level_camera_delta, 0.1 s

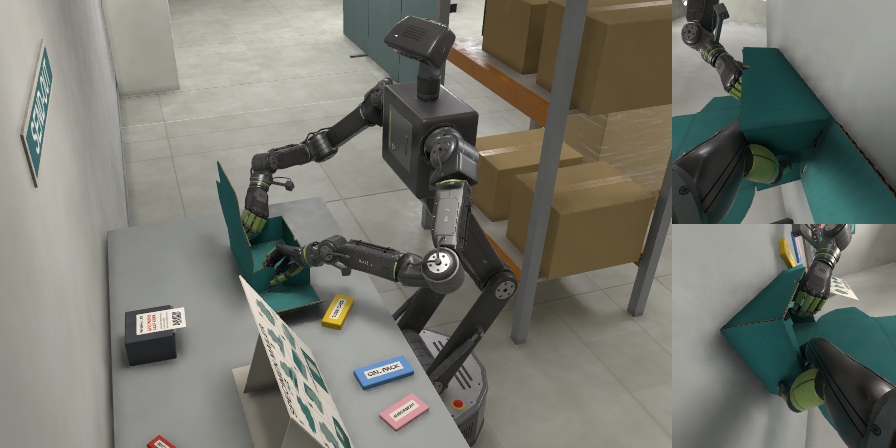R -276 1074 1678, -51 82 -27, 37 -7 -93, 4, tips 12 42 120, 20 60 124, 5 61 123, -13 63 122, -28 64 109. L -187 1087 1466, -72 65 -25, 37 5 -93, 0, tips 17 -39 124, 21 -51 126, 4 -50 123, -12 -48 121, -28 -49 109. Base. Camera 1119, -1 53 85, 100 1 0

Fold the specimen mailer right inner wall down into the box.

R507510505504497481496t501503499i501499499m500500500r500501499l500502500 L499496499501500500500t504462478i498524487m501507497r501504498l502502500 B500500500
